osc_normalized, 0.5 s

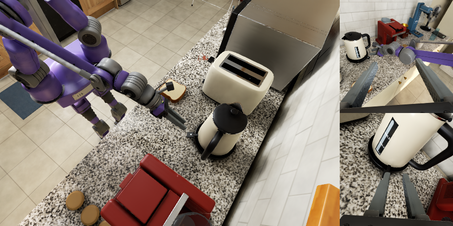R 670 14 120, 75 20 -63, 53 -75 39, 26. L 303 157 454, 61 -66 -43, -62 -74 26, 80. Camera 788 -270 742, -26 41 -87, 81 59 3

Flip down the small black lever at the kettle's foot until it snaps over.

[-0.540, -0.144, 0.422, 0.000, 0.000, 0.000, -0.99, 0.000, 0.000, 0.000, 0.000, 0.000, 0.000, -1.00]
